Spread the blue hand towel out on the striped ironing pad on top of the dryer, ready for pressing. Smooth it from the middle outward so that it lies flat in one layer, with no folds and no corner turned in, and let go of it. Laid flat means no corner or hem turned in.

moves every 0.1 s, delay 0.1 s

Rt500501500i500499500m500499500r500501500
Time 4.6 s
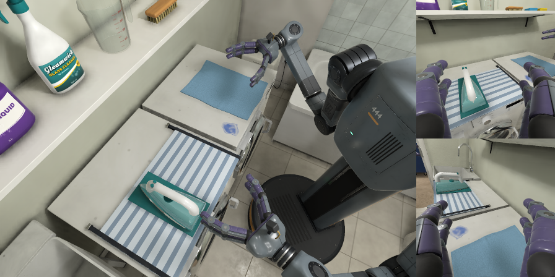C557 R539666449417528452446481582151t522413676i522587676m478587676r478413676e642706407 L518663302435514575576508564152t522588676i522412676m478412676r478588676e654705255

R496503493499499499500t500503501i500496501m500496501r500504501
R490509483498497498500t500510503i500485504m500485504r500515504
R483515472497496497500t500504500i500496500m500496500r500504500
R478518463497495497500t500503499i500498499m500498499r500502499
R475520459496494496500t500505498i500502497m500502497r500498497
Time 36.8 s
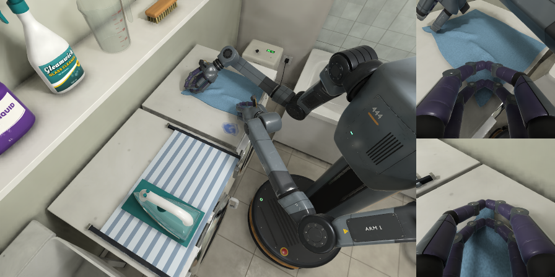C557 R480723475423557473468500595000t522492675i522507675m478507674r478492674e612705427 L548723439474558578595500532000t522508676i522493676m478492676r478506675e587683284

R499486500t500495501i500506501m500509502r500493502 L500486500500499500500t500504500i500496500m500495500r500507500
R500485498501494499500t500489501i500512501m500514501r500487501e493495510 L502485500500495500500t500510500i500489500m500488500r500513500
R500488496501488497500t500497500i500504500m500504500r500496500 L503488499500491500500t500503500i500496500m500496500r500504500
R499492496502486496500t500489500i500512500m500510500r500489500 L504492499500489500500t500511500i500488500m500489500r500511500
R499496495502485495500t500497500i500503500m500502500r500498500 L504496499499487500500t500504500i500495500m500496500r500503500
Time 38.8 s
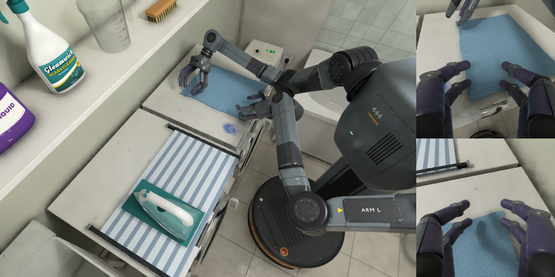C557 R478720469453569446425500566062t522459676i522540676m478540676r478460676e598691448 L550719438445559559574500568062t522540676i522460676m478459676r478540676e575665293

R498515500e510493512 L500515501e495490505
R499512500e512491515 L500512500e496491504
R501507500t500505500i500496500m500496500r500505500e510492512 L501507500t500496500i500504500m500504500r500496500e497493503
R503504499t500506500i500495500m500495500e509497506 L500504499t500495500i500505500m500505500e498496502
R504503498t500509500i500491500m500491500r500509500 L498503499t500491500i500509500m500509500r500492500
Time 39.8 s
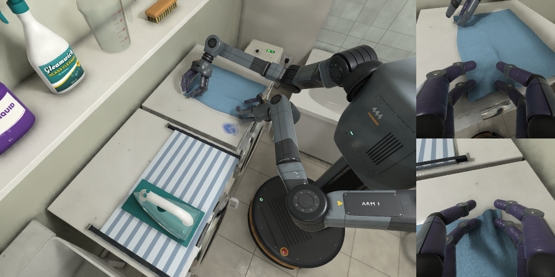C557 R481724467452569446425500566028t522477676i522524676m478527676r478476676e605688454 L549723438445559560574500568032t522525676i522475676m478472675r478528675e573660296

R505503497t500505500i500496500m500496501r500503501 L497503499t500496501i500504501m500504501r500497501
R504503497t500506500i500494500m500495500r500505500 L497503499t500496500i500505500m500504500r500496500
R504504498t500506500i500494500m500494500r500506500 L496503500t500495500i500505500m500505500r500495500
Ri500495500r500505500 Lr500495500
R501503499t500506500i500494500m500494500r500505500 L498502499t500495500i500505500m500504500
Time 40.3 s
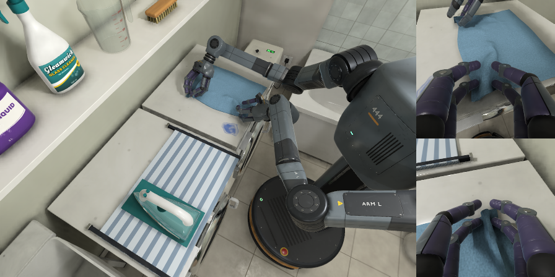C557 R483723466452569446425500566011t522486676i522516676m478519676r478483676e608689453 L548723438445559560574500568016t522517676i522482676m478478676r478522676e572660296

R500498498t500506500i500494500m500494500r500505500 L498497499t500495500i500505500m500505500r500495500
R500492497t500506500i500494500m500494500r500505500 L498491498t500495500i500505500m500505500r500495500
R500484496t500506500i500494500m500494500r500505500 L497484497t500495500i500505500m500505500r500495500
R500478495t500506500i500494500m500494500r500506500 L498480496t500495500i500505500m500505500r500495500
R500481495t500506499i500494499m500494499 L499481496t500495500i500505500m500505500r500495500
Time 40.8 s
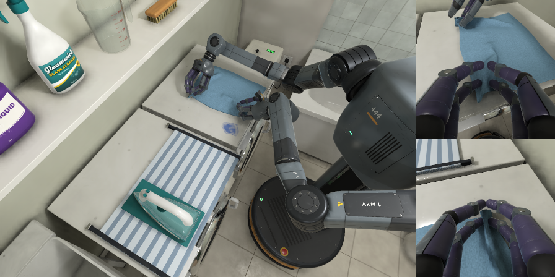C557 R483717465453570446425500566000t522494677i522510677m478512677r478489677e608688454 L547716437445559560574500568000t522509676i522490676m478485676r478515676e571658294

R500487497t500505499i500492499m500493499r500507499 L499487497t500495500i500505500m500505500r500495500
R500494499m500492499r500508499 L498494499t500495500i500506500m500505500r500495500
Rt500505498i500493497m500493497r500507497 Lt500494500i500507500m500505500r500494500
Rt500513494i500482491m500482492r500518492 Li500507499m500506500r500494500
R500499500t500522489i500471484m500471484r500529484 Li500507498m500507499r500493499
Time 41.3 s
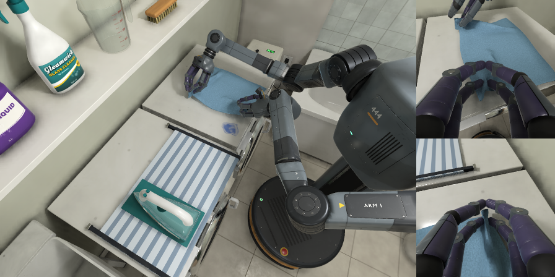C557 R483714464453569446425500566000t522494677i522508678m478511678r478490678e608688455 L547714437445559559574500568000t522507678i522491679m478488678r478512678e570656293

Rt500527485i500463477m500463478r500537478 Lt500495498m500508498r500491498
Lt500492497i500510496m500508497r500491497
Lt500485493i500521490m500519491r500481491
Lt500478488i500532482m500530484r500470484
Lt500474485i500539477m500536479r500464479
Lt500474485i500539477m500536479r500464479
Li500539476r500464478
hold
Lm500536479
Lr500464479
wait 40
R501498499500501500500 L501498499
R502487496499503501500e504505494 L502488495
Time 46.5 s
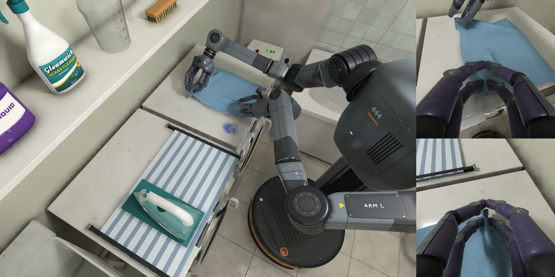C557 R483714464453569446425500566000t522496677i522508677m478511677r478491677e608688455 L547713437445559559574500568000t522504677i522492678m478489677r478510677e570656293

R504473492498506503500 L503477489
R505460486497508504500 L504466483501500500500
R507452482496509504500 L505459480501500501500
R507449481496509504500e509507492 L504457478
R506451481496507503500e504506493 L503458478500500501500
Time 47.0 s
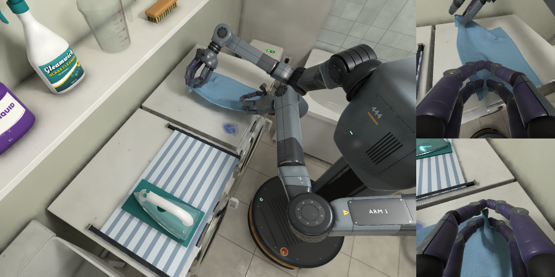C557 R485695458442564450435500576000t522496677i522508677m478511677r478491677e614692451 L549697429445558560574500568000t522504677i522492678m478489677r478510677e567648283

R504451481497505503500e499502498 L501458478501500501500
R502450481497504503500e495499501 L500458478501499501500
R500450479497503503500e490497503 L499458477
R498451477498503503500e487495505 L497459476501499501500
R495454473498503503500e485494506 L494461472501498501500
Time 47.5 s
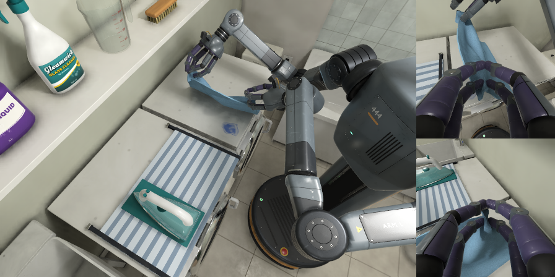C557 R486665446433557453443500582000t522496677i522508677m478511677r478491676e611691452 L548672415443556561573500568000t522504677i522492678m478489677r478510677e566639270

R493458469498502503500e483493506 L493464467501498501500
R490466462498501502500e482493504 L489470461501498501500
R487475456499500502500e482494502 L485478455501497501500
R482484453499500502500e481494502 L481485452
R479490454e480494502 L479490453500498500500
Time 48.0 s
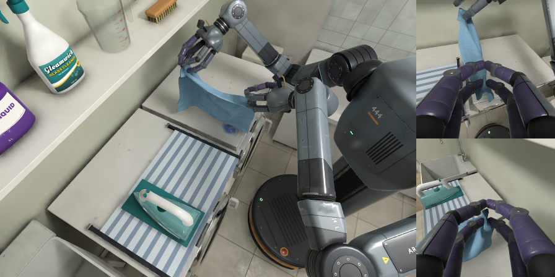C557 R479648425430554453445500583000t522496677i522508677m478511677r478491676e601687454 L542658393440553559570500571000t522504677i522492678m478489677r478510677e572633248

R482494463e483494501 L482494462500498500500
R487497474e488496499 L487498474
R493499487 L493500488500499500500
R498500497 L498500497
hold
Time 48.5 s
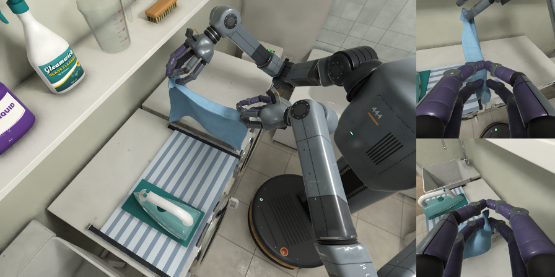C557 R472647412430553453445500583000t522496677i522508677m478511677r478491676e595684455 L535656381439553558569500573000t522504677i522492678m478489677r478510677e578633237

hold
hold
hold
hold
hold
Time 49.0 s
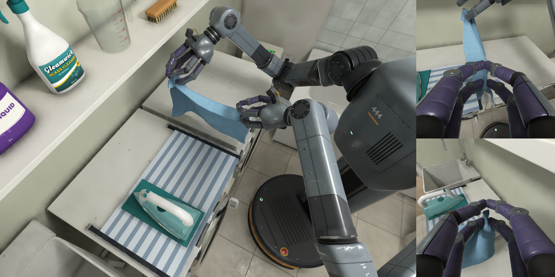C557 R472647413430553453444500583000t522496677i522508677m478511677r478491676e595685455 L535656381438553558569500573000t522504677i522492678m478489677r478510677e578633237

hold
hold
hold
hold
hold
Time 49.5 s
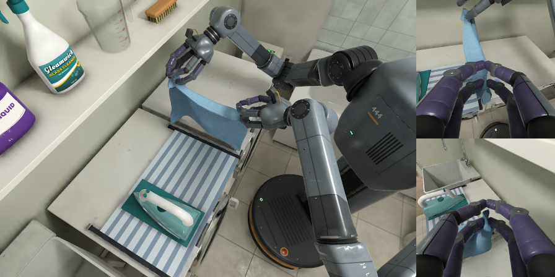C557 R472647413430553453445500583000t522496677i522508677m478511677r478491676e595685455 L535656381438553558569500573000t522504677i522492678m478489677r478510677e578633237

hold
hold
hold
hold
hold
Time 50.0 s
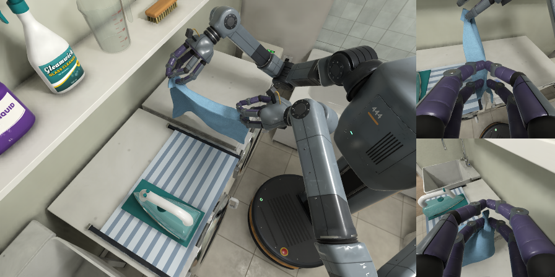C557 R472647413430553453445500583000t522496677i522508677m478511677r478491676e595685455 L535656381438553558569500573000t522504677i522492678m478489677r478510677e578633237

hold
hold
hold
hold
hold
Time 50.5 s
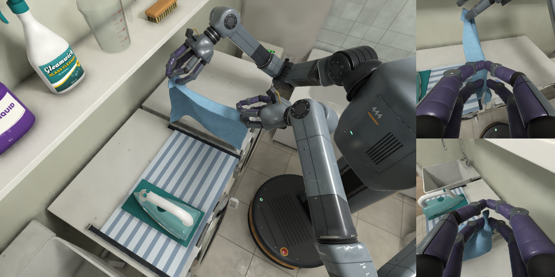C557 R472647413430553453445500583000t522496677i522508677m478511677r478491676e595685455 L535656381438553558569500573000t522504677i522492678m478489677r478510677e578633237

hold
hold
hold
hold
hold
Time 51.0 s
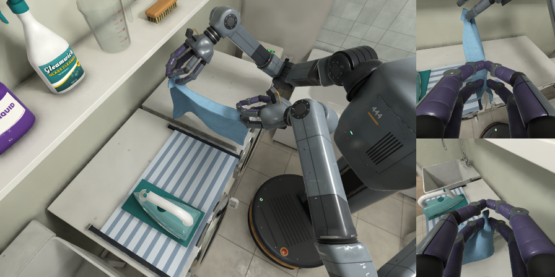C557 R472647413430553453445500583000t522496677i522508677m478511677r478491676e595685455 L535656381438553558569500573000t522504677i522492678m478489677r478510677e578633237

hold
hold
hold
hold
hold
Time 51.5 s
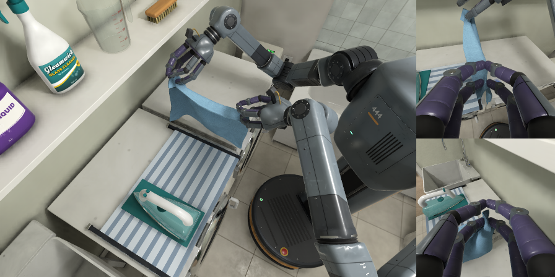C557 R472647413430553453445500583000t522496677i522508677m478511677r478491676e595685455 L535656381438553558569500573000t522504677i522492678m478489677r478510677e578633237

hold
hold
hold
hold
hold
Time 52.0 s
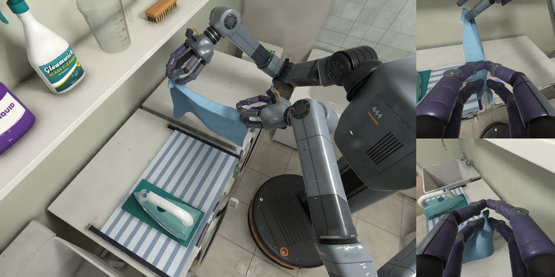C557 R472647413430553453445500583000t522496677i522508677m478511677r478491676e595685455 L535656381438553558569500573000t522504677i522492678m478489677r478510677e578633237

hold
hold
hold
hold
hold
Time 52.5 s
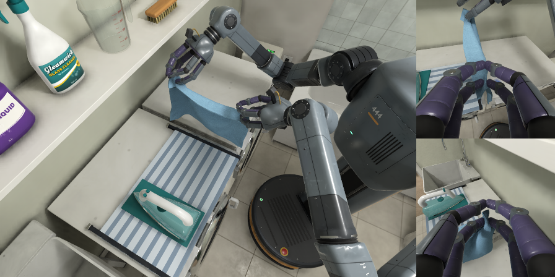C557 R472647413430553453445500583000t522496677i522508677m478511677r478491676e595685455 L535656381438553558569500573000t522504677i522492678m478489677r478510677e578633237

hold
hold
hold
hold
hold
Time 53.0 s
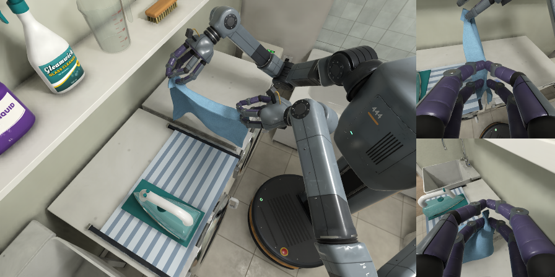C557 R472647413430553453445500583000t522496677i522508677m478511677r478491677e595685455 L535656381438553558569500573000t522504677i522492678m478489677r478510677e578633237

hold
hold
hold
hold
hold
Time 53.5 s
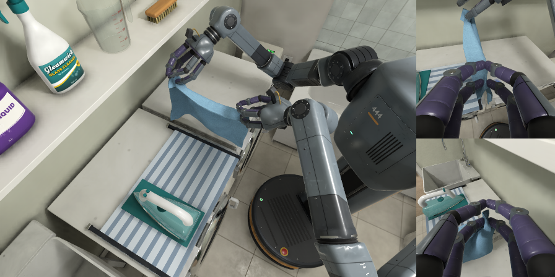C557 R472647413430553453445500583000t522496677i522508677m478511677r478491677e595685455 L535656381438553558569500573000t522504677i522492678m478489677r478510677e578633237

hold
hold
hold
hold
hold
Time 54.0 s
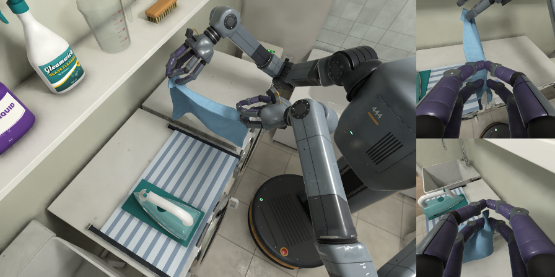C557 R472647413430553453445500583000t522496677i522508677m478511677r478491677e595685455 L535656381438553558569500573000t522504677i522492678m478489677r478510677e578633237

hold
hold
hold
hold
hold
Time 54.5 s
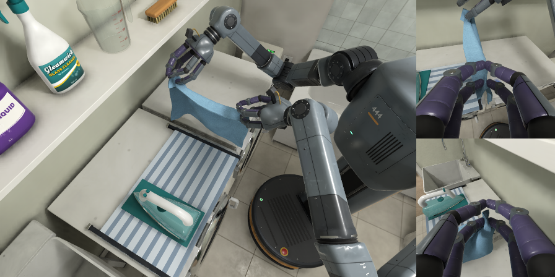C557 R472647413430553453445500583000t522496677i522508677m478511677r478491677e595685455 L535656381438553558569500573000t522504677i522492678m478489677r478510677e578633237

hold
hold
hold
hold
hold
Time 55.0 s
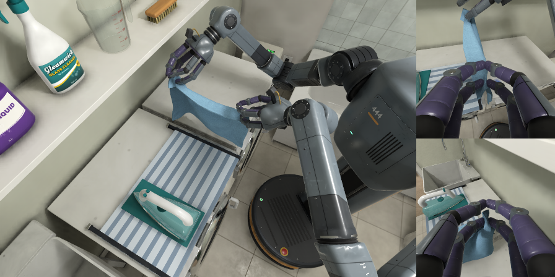C557 R472647413430553453445500583000t522496677i522508677m478511677r478491677e595685455 L535656381438553558569500573000t522504677i522492678m478489677r478510677e578633237

hold
hold
hold
hold
hold
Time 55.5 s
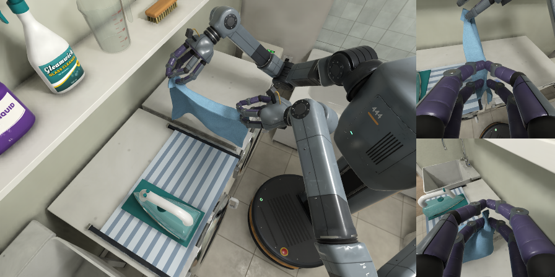C557 R472647413430553453445500583000t522496677i522508677m478511677r478491677e595685455 L535656381438553558569500573000t522504677i522492678m478489677r478510677e578633237

hold
hold
hold
hold
R506500509 L505500508500501500500
R512501518500501500500 L511500516
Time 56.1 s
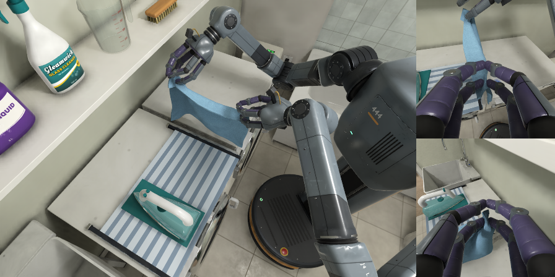C557 R473647414430553453445500583000t522496677i522508677m478511677r478491677e596685455 L536656382439553559569500572000t522504677i522492678m478489677r478510677e578633238

R516504526500503500500 L515502524500501500500
R517509529500504500500 L517506527
R513521522500504499500 L513517520499500500500
R506532510501503498500 L506527510499500499500
R497537495e516513488 L499532496
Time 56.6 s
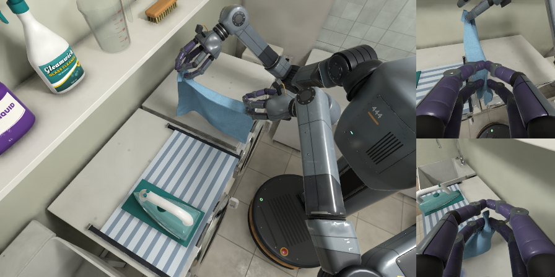C557 R480654426427554457449500586000t522496677i522508677m478511677r478491676e608690452 L543661393440554558570500572000t522504677i522492678m478489677r478510677e572636248

R491536483501501499500e509512487 L493532485499500499500
R487533474e504508489 L490529477
R485530471501500499500e500506491 L488526474
R484529469 L487525473500501499500
R484529468 L486525472
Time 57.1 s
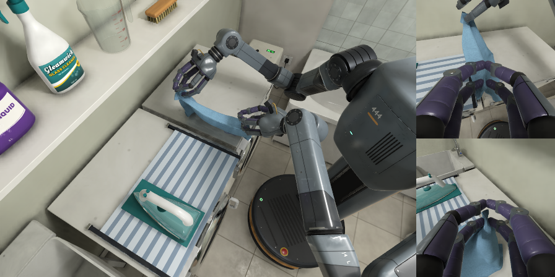C557 R473674413428556459450500587000t522496677i522508677m478511677r478491676e609695446 L537679382441556558570500571000t522504677i522492678m478489677r478510677e580641237

R482528466500499499500 L485524471
R481527464501498499500e487504490 L485524470499499499500
R481526463501497499500e485505488 L484523469
R481525463500497499500e483504488 L484522468
R480524462500496499500e481503488 L484521467500499500500
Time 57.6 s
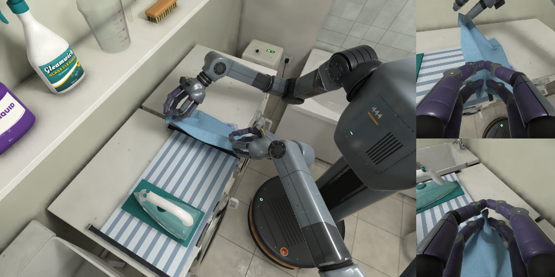C557 R464688395431558457447500585000t522496677i522508677m478511677r478491677e602697440 L529691367441557557569500572000t522504677i522492678m478489677r478510677e591642224

R480522462501495500500e479502487 L483520467
R481520463501495500500e479502486 L483518468499500499500
R481519464500496499500e478501484 L484515469499500499500
R481517466500496499500e478501484 L485514470
R482515467501495500500e478500484 L485514471
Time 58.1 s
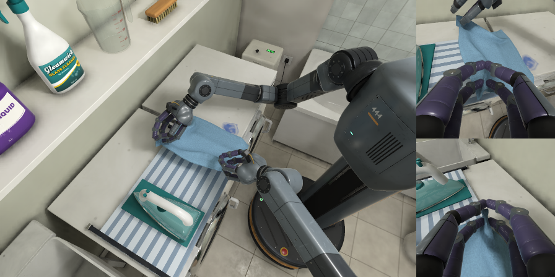C557 R452701373436560451439500580000t522496677i522508677m478511677r478491677e590698433 L519702348441558556569500573000t522504677i522492678m478489677r478510677e599639216

R483514467501494500500e478499483 L485513471
R482513467500494499500e478497482 L485512471
R482513467500495499500e477496481 L485511470499500499500
R483511468501495500500e478496481 L485509472
R486508474501495500500e482496483 L487507476
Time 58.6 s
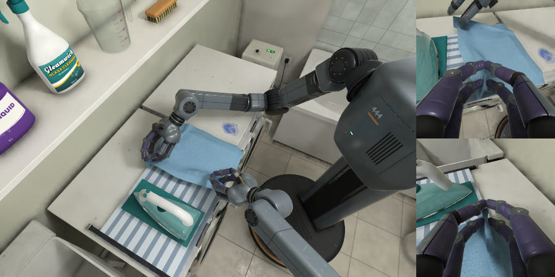C557 R442709355443561446431500573000t522496677i522508677m478511677r478491677e577696423 L511708332441559556569500573000t522504677i522492678m478489677r478510677e604632212

R490505482501496500500 L491505483
R495502490500498500500 L496502491
hold
hold
hold
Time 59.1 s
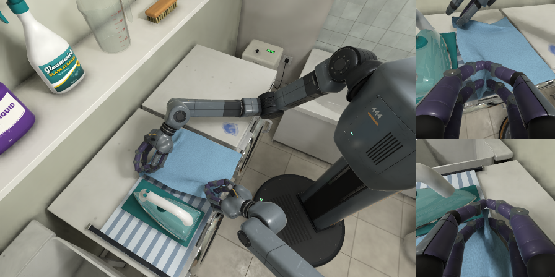C557 R439710350445562444429500570000t522496677i522508677m478511677r478491677e574695419 L508710327441559556569500573000t522504677i522492678m478489677r478510677e604630211

hold
hold
hold
hold
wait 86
R499504501500498500500 L499504500
